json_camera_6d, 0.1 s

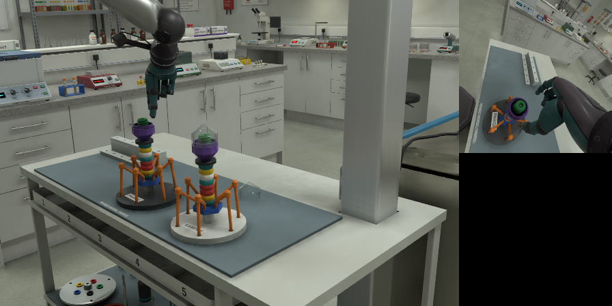R -194 -111 1215, -11 95 28, -21 -30 93, 46, tips 15 5 124, 15 89 125, 6 43 73, -10 40 64, -22 40 58. Base. Camera 486, -3 -96 -29
{"arm": {"position": [-0.194, -0.111, 1.215], "rotation": [-0.972, -0.039, -0.231, -0.210, -0.296, 0.932], "gripper": 0.046, "thumb": [0.015, 0.005, 0.124], "index": [0.015, 0.089, 0.125], "middle": [0.006, 0.043, 0.073], "ring": [-0.010, 0.040, 0.064], "little": [-0.022, 0.040, 0.058]}, "base": [0.000, 0.000, 0.000]}

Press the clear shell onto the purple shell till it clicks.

{"arm": {"position": [-0.139, -0.083, 1.237], "rotation": [-0.991, -0.120, 0.060, 0.095, -0.308, 0.947], "gripper": 0.046, "thumb": [0.015, 0.004, 0.124], "index": [0.015, 0.089, 0.125], "middle": [0.006, 0.044, 0.073], "ring": [-0.010, 0.040, 0.065], "little": [-0.021, 0.040, 0.059]}, "base": [0.000, 0.000, 0.000]}
